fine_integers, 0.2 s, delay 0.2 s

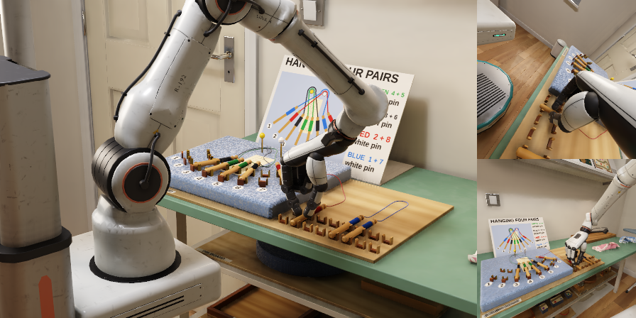R 508 15 42, -3 -3 -100, -19 98 -2, 0, tips 22 52 175, 23 79 176, 9 62 102, -14 58 91, -30 56 82. Camera -602 -1124 713, 60 73 -33, 78 -63 0
50832,1508,4219,2929,-30927,362,0,2198,5246,17497,2338,7948,17646,881,6187,10177,-1386,5774,9081,-3009,5578,8198

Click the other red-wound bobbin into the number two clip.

50827,1451,3746,2933,-30937,363,590,2164,4666,17609,2233,8611,17782,853,6172,10522,-1396,5700,9417,-3042,5529,8465
